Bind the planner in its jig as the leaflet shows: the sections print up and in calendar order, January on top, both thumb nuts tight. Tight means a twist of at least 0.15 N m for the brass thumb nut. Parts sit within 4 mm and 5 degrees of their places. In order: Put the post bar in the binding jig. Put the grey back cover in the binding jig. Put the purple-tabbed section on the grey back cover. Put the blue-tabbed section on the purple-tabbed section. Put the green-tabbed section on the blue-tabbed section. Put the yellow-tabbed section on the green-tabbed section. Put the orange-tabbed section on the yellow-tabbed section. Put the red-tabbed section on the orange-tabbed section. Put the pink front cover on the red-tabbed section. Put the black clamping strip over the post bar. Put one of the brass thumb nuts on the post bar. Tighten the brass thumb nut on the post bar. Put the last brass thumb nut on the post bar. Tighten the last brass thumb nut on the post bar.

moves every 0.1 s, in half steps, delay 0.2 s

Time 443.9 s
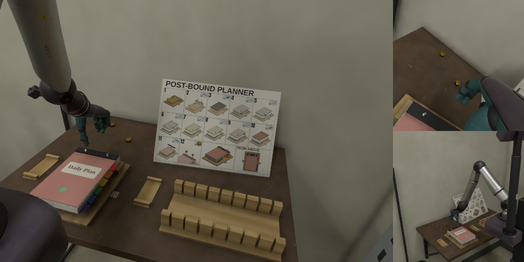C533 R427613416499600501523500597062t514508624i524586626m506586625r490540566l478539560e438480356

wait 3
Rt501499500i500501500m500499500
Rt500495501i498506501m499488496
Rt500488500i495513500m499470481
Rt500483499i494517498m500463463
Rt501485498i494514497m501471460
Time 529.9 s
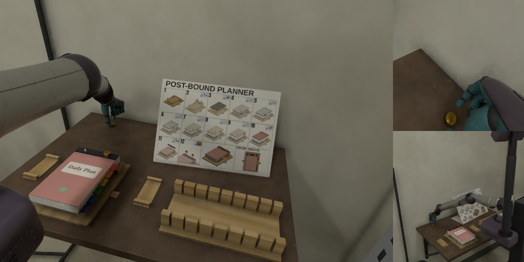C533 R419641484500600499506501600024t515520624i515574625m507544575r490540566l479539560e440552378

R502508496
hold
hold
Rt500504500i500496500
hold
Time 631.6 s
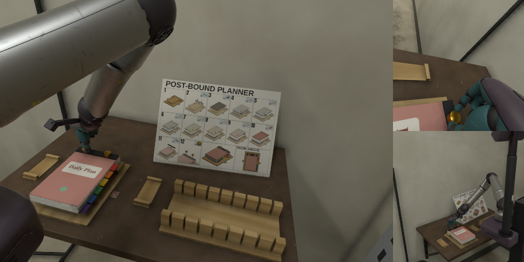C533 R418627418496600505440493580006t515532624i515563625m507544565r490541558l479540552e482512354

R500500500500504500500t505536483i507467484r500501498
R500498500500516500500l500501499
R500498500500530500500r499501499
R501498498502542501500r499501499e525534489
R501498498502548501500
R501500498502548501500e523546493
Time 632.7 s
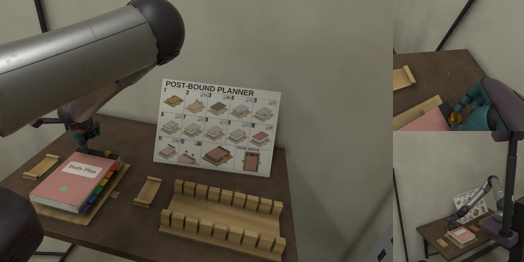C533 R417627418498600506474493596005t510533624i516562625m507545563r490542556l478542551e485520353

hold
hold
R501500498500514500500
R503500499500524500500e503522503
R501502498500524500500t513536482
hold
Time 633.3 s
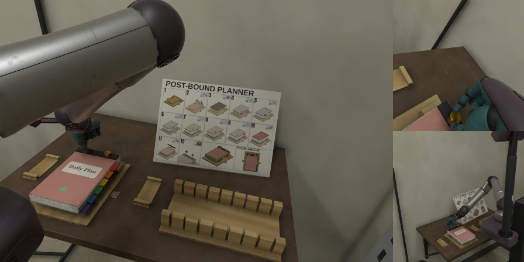C533 R418627418499600507480493598005t511533624i517562625m507545563r490542556l478542551e485521353

R503502499
hold
Rt514536482
hold
R503500499500504500500
R503502499500510500500t515537482i504469484
R501502498500518500500
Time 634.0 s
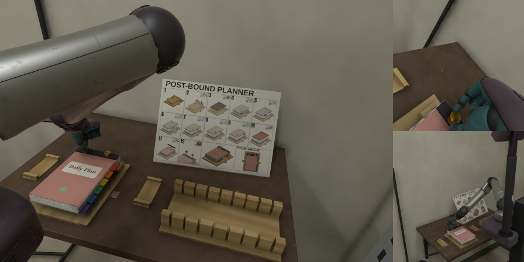C533 R418627418499600507487493599005t511533624i518562625m507545563r490542556l478542551e486523354

R499502497500516500500
hold
Rt512535483i504479491
Rt511527488i503482493
Rt502519492i503483493m500500501r500500501
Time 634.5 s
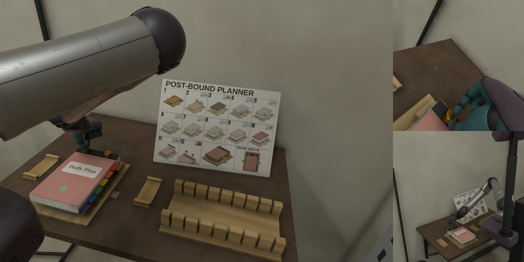C533 R419626418500600507495493600001t515536623i517558623m507545563r490542556l478542551e485523354

Rt502518492i504481492l501500501
R498500499500500500500t502519491i503480491
Rt503520491i504479490m500500501
Rt502521490i501478489
Rt504522490i503477489
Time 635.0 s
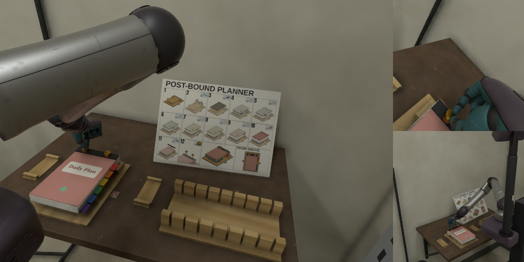C533 R419626418500600507496493600000t515540622i518558624m507545564r490542557l479542552e485522354

Rt504523489i504477488
Rt504524488i504476487
Rt504525487i505475487m500500499
Rt504526487i504474486l500500499
R501498498500500500500
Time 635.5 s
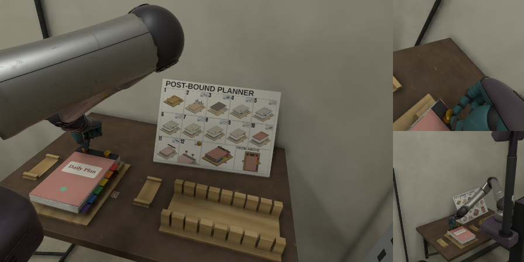C533 R419626418500600507496493600000t515540622i517558624m507545564r490542557l479542552e485522354

Rt505527486i506473485r500501499
hold
hold
R501498498
hold
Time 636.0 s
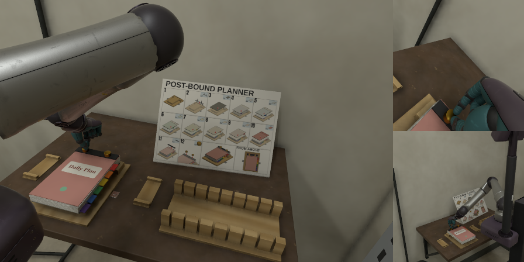C533 R419626418500600506496494600000t514540622i516558624m507545563r490543557l478542551e485522354

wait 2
Rm500500499
Rt504520491i504479490m500500501r500499501l500500501
Rt502501499i501496498m500498504r500500503l500500503
Rt500484502i499511501m500498508r500498508l500499505
Rt500480503i498515502m500499506r500498505l501498507
Rt500478502i498517502m500500504r500499503l501498505
Rt500489501i499508501m500500502r500500502
Rt500498500i500501500m499501504r500500502l500500501
Rr500500502l500500501
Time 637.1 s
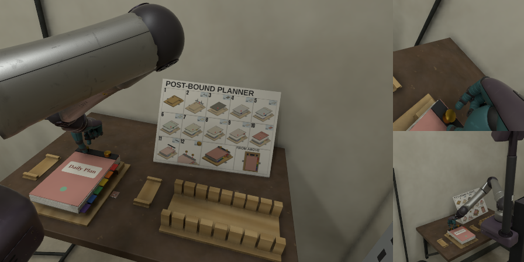C533 R419625418500600507496493600022t515521624i515573625m507543571r490541563l479540558e485522354

Rm500500502r500500502
Rm500500501r500499501
Rr500499501
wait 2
R496500498
R492500499499500502500t500499500i500501500
R493486501493498501500
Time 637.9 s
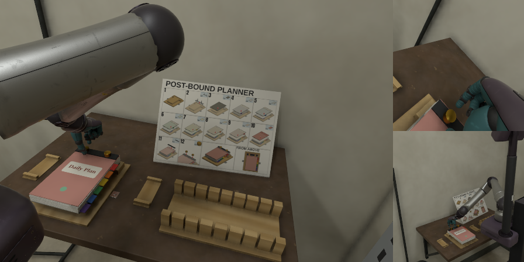C533 R419625418500600507496493600022t515521624i515573625m506543574r490540566l478539559e485522354

R499466497487500500500t500496500i500504500
R523440479487502499500t500496500e493414477
R549422454491506500500t500494500i500505500e518402442
R576418429496508500500i500504500e541406409
R595424411498508499500t500495500i500505500
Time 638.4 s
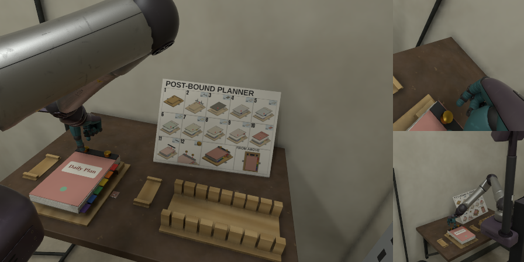C533 R422617415500600500497500600030t515516624i515578625m506543574r490540566l478539559e484512352

R603434404500508500500t500496500i500504500
R605440400500508500500t500495500i500505500e540416364
R606442401500510500500t500496500i500504500e528414357
R600444405498508499500t500497500e511416360
R572458429498506499500
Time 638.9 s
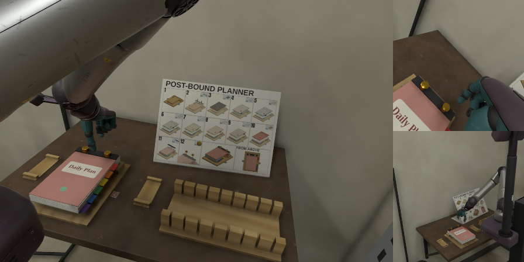C533 R440605399500600501503499600039t515510624i515584625m506543574r490540566l478539559e492495328

R541476457
hold
hold
hold
hold
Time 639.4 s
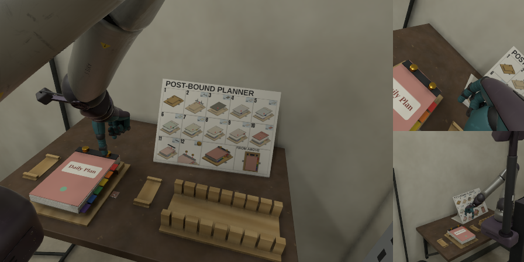C533 R449600390500600500505500600041t515508624i515585625m506543574r490540566l478539559e492487314

hold
hold
hold
hold
hold
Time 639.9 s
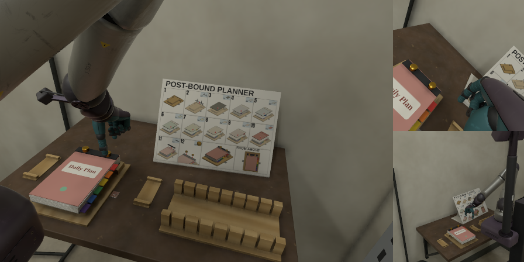C533 R449600390500600500505500600041t515508624i515585625m506543574r490540566l478539559e492487314

hold
hold
hold
hold
hold
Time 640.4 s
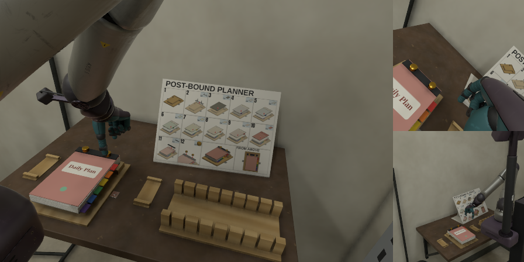C533 R449600390500600500505500600041t515508624i515585625m506543574r490540566l478539559e492487314

done
